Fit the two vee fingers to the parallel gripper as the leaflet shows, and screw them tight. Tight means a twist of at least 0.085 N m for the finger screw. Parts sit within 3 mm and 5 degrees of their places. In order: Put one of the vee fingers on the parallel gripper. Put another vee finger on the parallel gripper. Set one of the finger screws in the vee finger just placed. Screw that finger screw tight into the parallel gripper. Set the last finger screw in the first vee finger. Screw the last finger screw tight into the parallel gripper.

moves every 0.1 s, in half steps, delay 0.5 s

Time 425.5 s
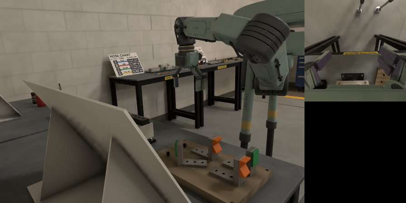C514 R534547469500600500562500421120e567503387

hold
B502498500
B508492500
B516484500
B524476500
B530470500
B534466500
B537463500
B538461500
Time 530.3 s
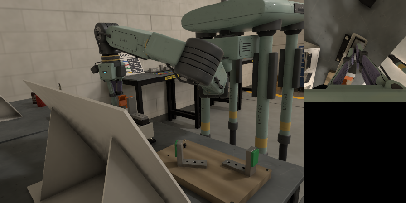C514 R464550441500600501543499590004e527513381

hold
hold
R500500500500500500514
R500500500500500500508
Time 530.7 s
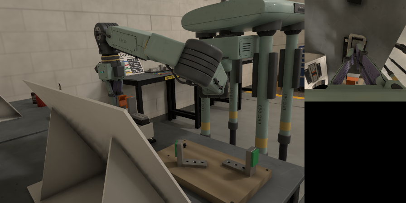C514 R464550441500600501568499573004e527513381

R500500500
hold
R500500500500494500500
R500500500500468500500
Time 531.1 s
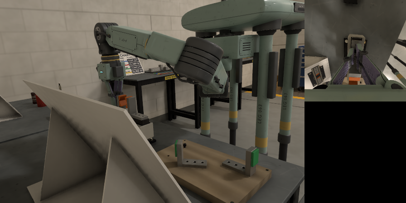C514 R464550441500600500570499571004e527513381

R501500498500438500500
R502498499500420500500
R502500501500412500500
R502500501500404500500e513478506
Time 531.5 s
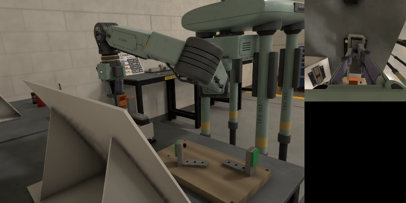C514 R464550441500600500570499571014e527513381

R502500501500398500500e506492502
R502500499500396500500e502500501
R502500499500394500500e500502500
R502500501500396500500e501496502
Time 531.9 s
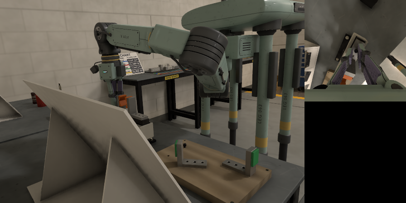C514 R464550441500600501530499596014e530507382

R499498502500398500500e498500501
R499498502500402500500e501494502
R500500500500408500500e499500502
R502500501501414498500e501496502
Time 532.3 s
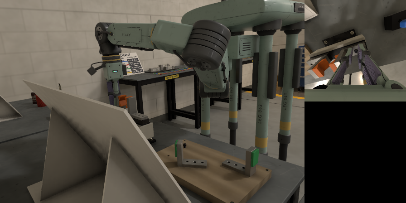C514 R464550441500600500446500584014e533504383

R499500502501426498500e494510498
R500500500500456500500e491514495
hold
hold
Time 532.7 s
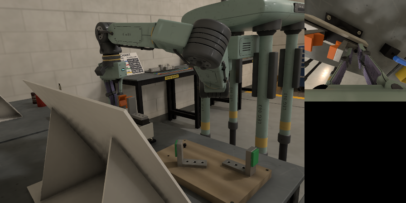C514 R465550441500600500403500526014e533504384

R499500502500500500486
hold
hold
hold
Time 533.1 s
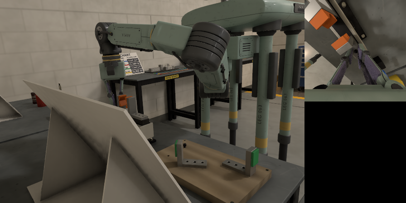C514 R465550441500600500400500490014e532505383

hold
hold
hold
hold
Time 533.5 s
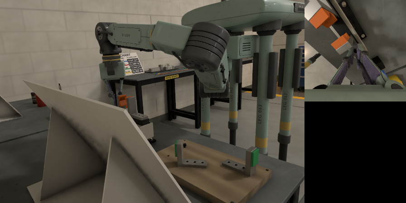C514 R464550441500600500400500490007e532505383

R500500500500516500500
R501500498500530500500
R501498498500536500500
R501498498500536500500
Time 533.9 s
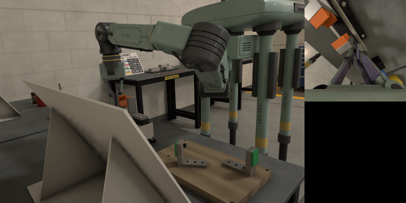C514 R465550441500600500400500490005e532505383

R501498498500536500500
R501500498500536500500e489522495
R501500498500536500500
R501500498500534500500
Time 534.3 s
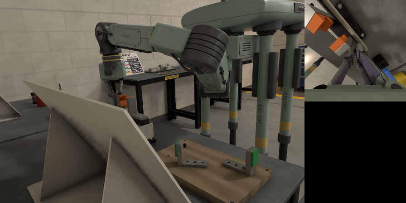C514 R465550441500600500400500505004e531506383

R501500498500534500500
R501500498500536500500e500500500
R501500498500536500500e508486502
R501500498500536500500
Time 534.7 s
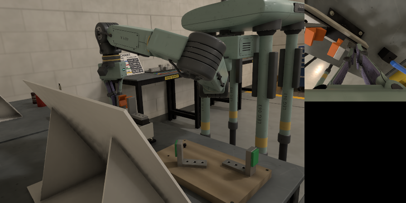C514 R464550441500600500406500535004e529512381

R501500498500536500500
R501500498500534500500
R501500498499534502500e502496501
R499500498499536502500e510482503
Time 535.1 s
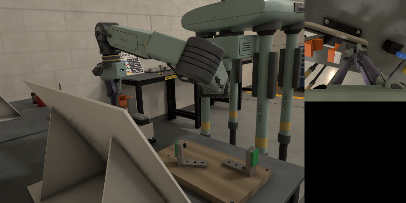C514 R464550441500600501419500559004e529512381

R501500498498536499500
R501500498498534499500
R501500498500534500500
R501500498500536500500e502498501
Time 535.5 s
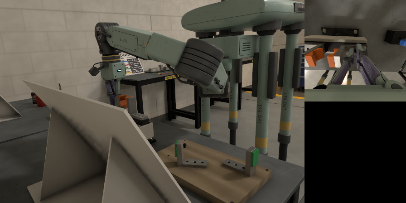C514 R464550441500600501435500576004e528514381

R500500500500536500500e509482505
R500500500500536500500
R498500499500536500500
R498500499500536500500
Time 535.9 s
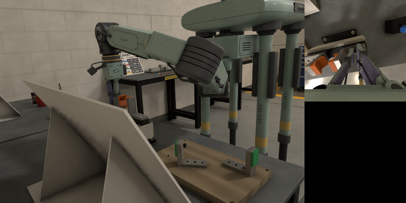C514 R464550441500600500458500591004e528513381

R498500499500534500500e502496501
R499500498500534500500e510480503
R499500498500536500500
R498500499500536500500
